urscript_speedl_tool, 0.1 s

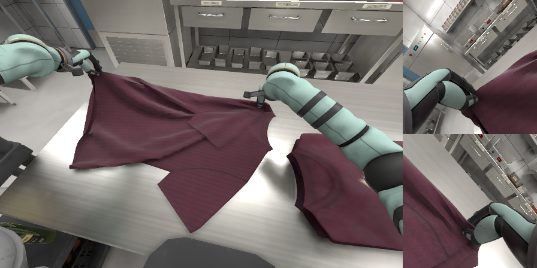R 199 445 450, -1 100 0, 20 0 98, 0, tips 13 37 102, 17 48 105, 5 48 105. L -383 327 522, 4 95 30, -11 31 -95, 0, tips 13 -36 103, 17 -48 105, 4 -47 105. Base. Head 12 42. Camera 468, -3 81 59, 100 4 0

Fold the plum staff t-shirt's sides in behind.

speedl(in_tool([0.001, -0.026, -0.054, -0.08, 0.01, 0.00]), a=5) # right
rq_move(255) # right
set_thumb([0.000, 0.000, 0.000]) # right
set_index([0.000, 0.000, 0.000]) # right
set_middle([0.000, 0.000, 0.000]) # right
speedl(in_tool([-0.005, 0.012, -0.064, 0.07, 0.03, 0.09]), a=5) # left
rq_move(255) # left
set_thumb([0.000, 0.000, 0.000]) # left
set_index([0.000, 0.000, 0.000]) # left
set_middle([0.000, 0.000, 0.000]) # left
set_base([0.000, 0.000, 0.00])
set_head([0.00, 0.00])
